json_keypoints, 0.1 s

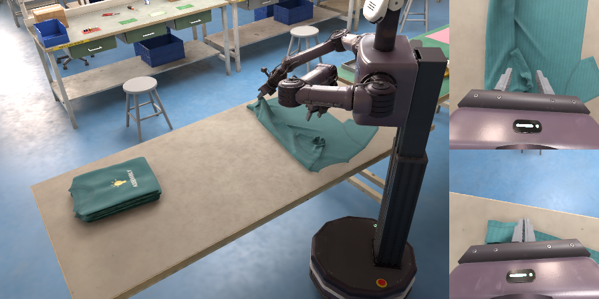R 598 -532 46, 56 -30 -77, -48 -88 0, 2. L 289 -175 146, 24 -34 -91, -82 -58 0, 50. Base. Camera 267 1481 1147, 22 -78 -58, -97 -22 -8
{"right": {"points": [530.7, -495.7, 138.7, 603.3, -522.3, 46.2, 592.4, -542.0, 46.1]}, "left": {"points": [260.1, -134.0, 254.6, 260.7, -195.2, 145.5, 318.2, -154.5, 145.7]}, "base": [0.0, 0.0, 0.000]}

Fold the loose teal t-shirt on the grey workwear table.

{"right": {"points": [530.5, -493.5, 132.7, 599.8, -525.8, 39.7, 589.1, -542.7, 39.8]}, "left": {"points": [260.0, -133.9, 254.6, 260.6, -195.2, 145.6, 318.0, -154.5, 145.7]}, "base": [-0.2, -0.1, 0.000]}
